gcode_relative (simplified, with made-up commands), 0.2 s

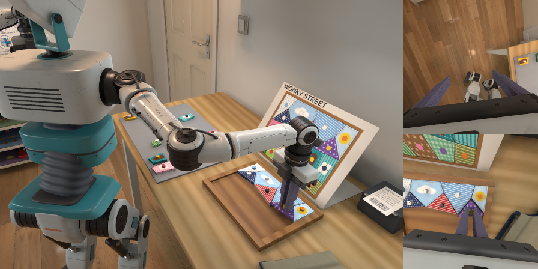R -65 -733 830, 0 0 -100, -83 -56 0, 12. L 332 280 1045, 0 0 -100, 50 -87 0, 128. Base. Camera -713 -571 1451, 85 13 -52, 15 -99 0

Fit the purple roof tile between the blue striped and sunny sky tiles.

T1 G91 G1 X0.6 Y0.2 Z-1.0 A0.0 B0.0 C0.0 S0.0
